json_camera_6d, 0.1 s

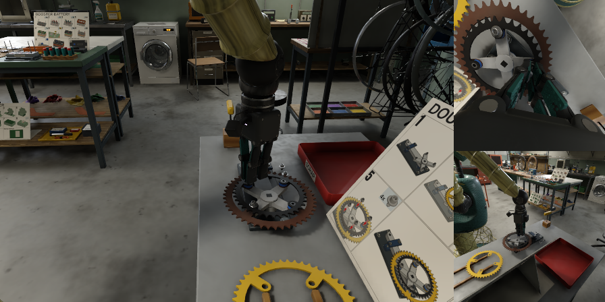R 59 44 634, 0 88 48, -53 -40 75, 8. Base. Camera 1312, 0 -87 -48
{"arm": {"position": [0.059, 0.044, 0.634], "rotation": [-0.850, 0.252, -0.462, -0.526, -0.404, 0.748], "gripper": 0.008}, "base": [0.000, 0.000, 0.000]}

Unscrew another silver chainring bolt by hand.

{"arm": {"position": [0.054, 0.042, 0.638], "rotation": [-0.527, 0.410, -0.744, -0.850, -0.256, 0.461], "gripper": 0.006}, "base": [0.000, 0.000, 0.000]}
